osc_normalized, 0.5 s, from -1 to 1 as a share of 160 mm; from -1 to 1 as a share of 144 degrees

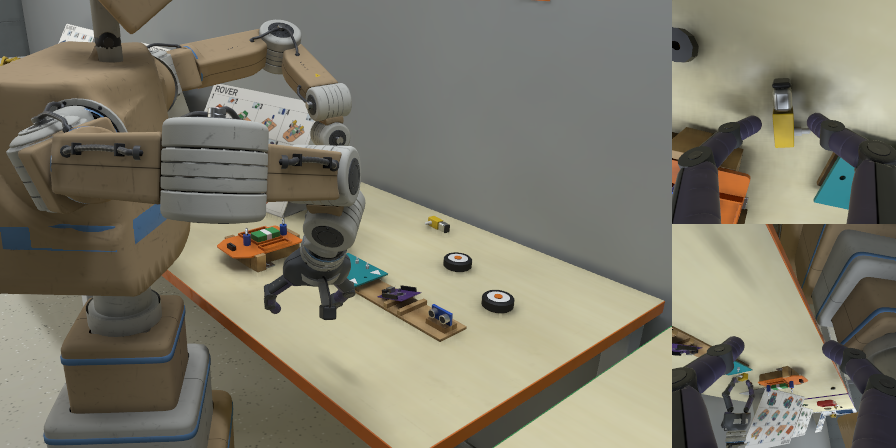R 317 -168 122, -15 53 -83, -98 -15 8, 69, tips 0 -44 146, 0 42 147. L 383 291 29, 0 1 -100, 81 -58 0, 40, tips 0 29 146, 0 -28 147. Base. Camera 300 -1032 613, 7 92 -38, 100 -7 1

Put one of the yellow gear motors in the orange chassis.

[0.156, 0.582, 0.143, 0.271, -0.014, 0.125, -0.36, 0.000, -0.038, 0.000, 0.000, 0.034, 0.000, -0.005, 0.001, -0.040, 0.000, 0.000, 0.000, 0.72, 0.000, -0.075, 0.000, 0.000, 0.069, 0.000, 0.000, 0.000, 0.000]
